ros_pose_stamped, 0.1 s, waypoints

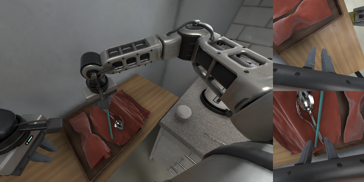R 425 -3 86, 16 4 -99, -28 96 -1, 31. L 281 172 113, 0 0 -100, -93 36 0, 16. Base. Head -22 45. Camera 115 -31 442, 66 -27 -71, -38 -93 0
right_pose: {position: {x: 0.4249, y: -0.0028, z: 0.0857}, orientation: {x: -0.142, y: 0.986, z: 0.008, w: 0.083}}
right_gripper: {position: 0.0306}
left_pose: {position: {x: 0.2806, y: 0.1719, z: 0.1128}, orientation: {x: 0.564, y: -0.826, z: -0.001, w: 0.001}}
left_gripper: {position: 0.0157}
base: {forward: 0.0000, left: 0.0000, turn_left: 0.000}
head: {pan: -0.384, tilt: 0.785}

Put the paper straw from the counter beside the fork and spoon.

right_pose: {position: {x: 0.4360, y: -0.0021, z: 0.0790}, orientation: {x: -0.087, y: 0.991, z: 0.005, w: 0.099}}
right_gripper: {position: 0.0237}
left_pose: {position: {x: 0.2806, y: 0.1720, z: 0.1127}, orientation: {x: 0.564, y: -0.826, z: -0.001, w: 0.001}}
base: {forward: 0.0005, left: 0.0000, turn_left: 0.000}
head: {pan: -0.383, tilt: 0.785}
